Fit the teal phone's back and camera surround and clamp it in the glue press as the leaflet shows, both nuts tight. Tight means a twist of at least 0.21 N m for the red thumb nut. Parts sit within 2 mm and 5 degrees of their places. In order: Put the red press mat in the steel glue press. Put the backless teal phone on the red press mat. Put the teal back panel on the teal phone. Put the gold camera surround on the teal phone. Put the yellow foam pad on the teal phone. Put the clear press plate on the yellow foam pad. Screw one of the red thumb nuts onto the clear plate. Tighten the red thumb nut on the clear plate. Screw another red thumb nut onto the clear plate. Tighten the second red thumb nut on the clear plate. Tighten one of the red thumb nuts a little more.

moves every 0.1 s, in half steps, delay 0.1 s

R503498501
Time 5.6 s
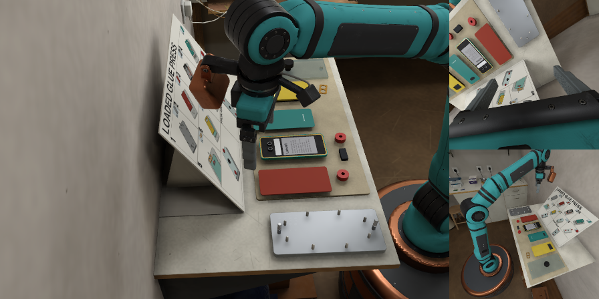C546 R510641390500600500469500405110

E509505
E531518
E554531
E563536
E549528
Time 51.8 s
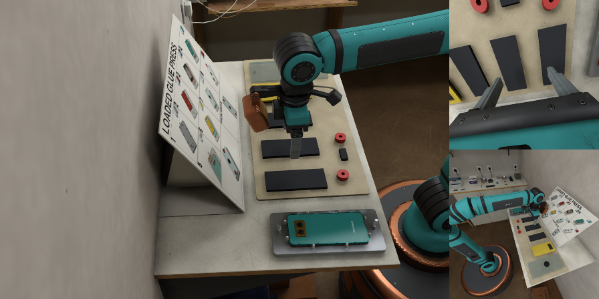C546 R531687440500600499507499400088

R519496641
R519496639502502502500
R519498641502504502500
R519498639502504500500
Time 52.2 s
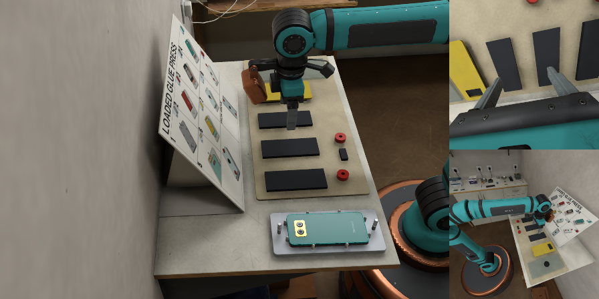C546 R531686463500600499507499400088

R519498639502504500500
R517498633502504500500
R514500617502504500500
R511502596502504500500
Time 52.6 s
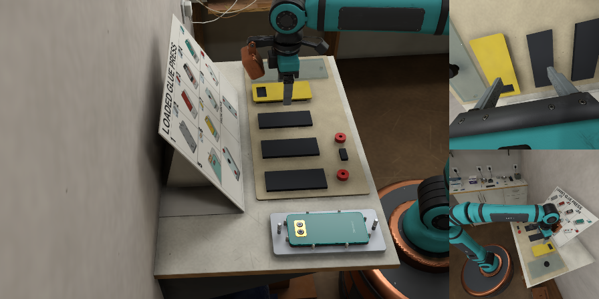C546 R531686485500600499504499400088

R507510564
R504518536
R503518514
R502516504
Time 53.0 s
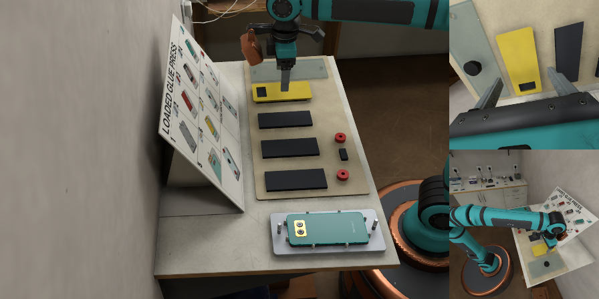C546 R531688496500600499503499400088

hold
hold
hold
hold
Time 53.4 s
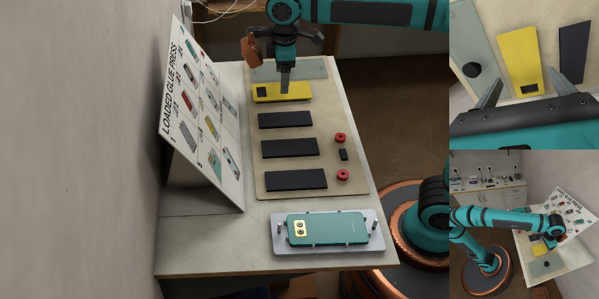C546 R531690496500600500503500400088

hold
hold
R500498498
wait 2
R502514498500500500497
R502530496500500500495
R502540496
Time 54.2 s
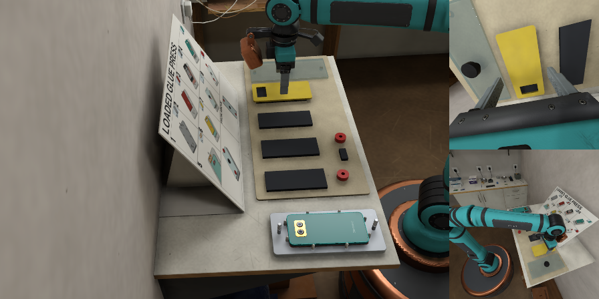C546 R531692496500600500503500400083

R502538498
R502528498
R502518500
R502512498
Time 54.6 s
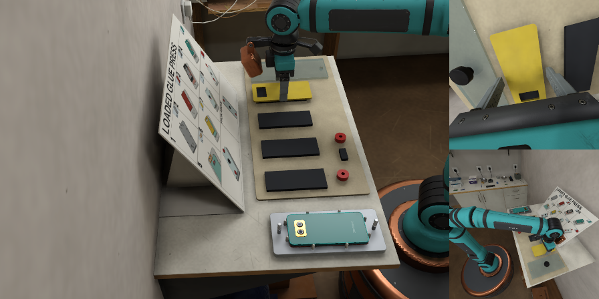C546 R531698495500600500503500400083

R502506500500500500503
hold
R502500500500500500496
R502498498500500500490
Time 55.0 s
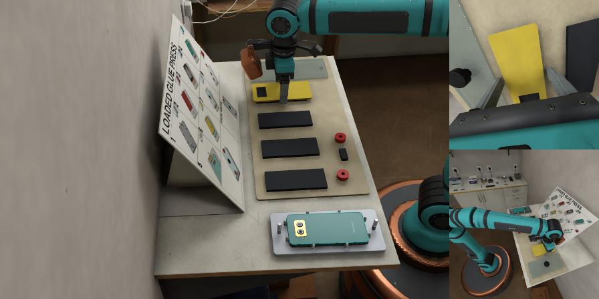C546 R531699496500600500503500400081

hold
R500498498502500500495
hold
R502498500
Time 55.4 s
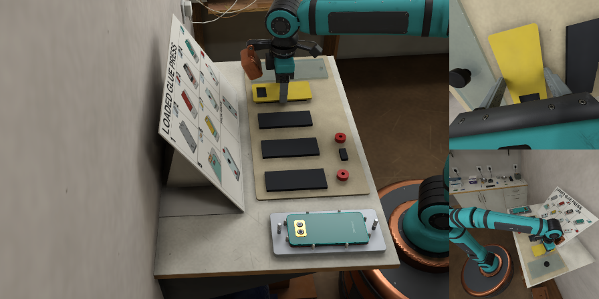C546 R531699495500600500503500400074

R502498500
R502498500500500502495
hold
hold
R502498500500500500500
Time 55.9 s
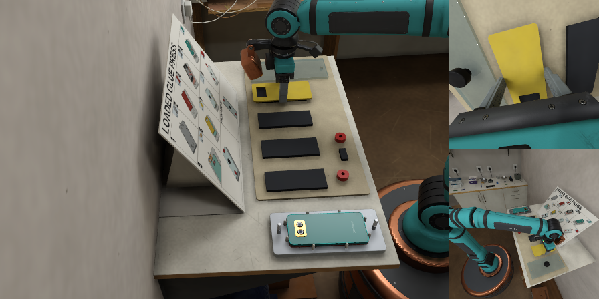C546 R531699495500600500503500400074

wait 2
R502486500
R502472500
R502456498
R502448498
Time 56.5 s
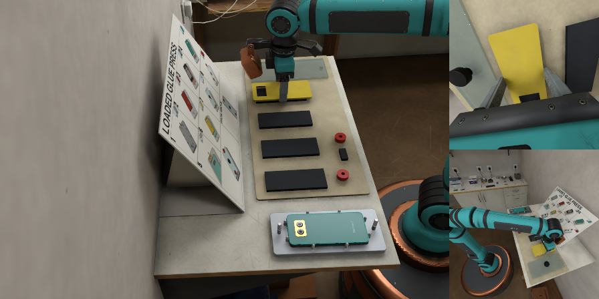C546 R531696496500600500503500400074

R502452498
R502462500
R502478500
hold
